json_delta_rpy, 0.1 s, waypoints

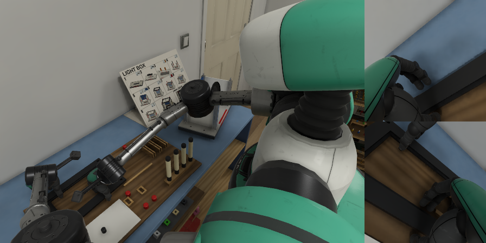R 528 83 905, -1 -3 -100, 99 -16 -1, 46, tips 15 16 124, 24 78 125, 6 77 125, -10 40 66, -21 39 60. L 685 157 907, 2 -3 -100, -99 16 -2, 45, tips 15 -17 125, 24 -77 125, 7 -77 125, -10 -40 66, -21 -39 60. Base. Camera 68 330 1554, 39 -70 -60, -88 -48 -1

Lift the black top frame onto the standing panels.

{"right": {"position": {"x": 0.9, "y": 0.8, "z": -0.4}, "grip": 0.46, "thumb": {"thumb_x": 0.0, "thumb_y": 2.0, "thumb_z": 0.0}, "index": {"index_x": 0.0, "index_y": -0.2, "index_z": 0.0}, "middle": {"middle_x": 0.0, "middle_y": -0.1, "middle_z": 0.0}, "ring": {"ring_x": 0.0, "ring_y": -0.1, "ring_z": -1.3}, "little": {"little_x": -0.2, "little_y": 0.0, "little_z": -0.7}}, "left": {"position": {"x": -0.5, "y": 0.8, "z": -1.4}, "grip": 0.44, "thumb": {"thumb_x": 0.0, "thumb_y": -3.0, "thumb_z": 0.0}, "index": {"index_x": 0.0, "index_y": 1.0, "index_z": 0.0}, "middle": {"middle_x": 0.0, "middle_y": 1.0, "middle_z": 0.0}, "ring": {"ring_x": 0.0, "ring_y": 0.0, "ring_z": 0.1}, "little": {"little_x": 0.2, "little_y": 0.1, "little_z": 0.0}}, "base": {"forward": 0.3, "left": 0.2, "turn_left": 0.0}}
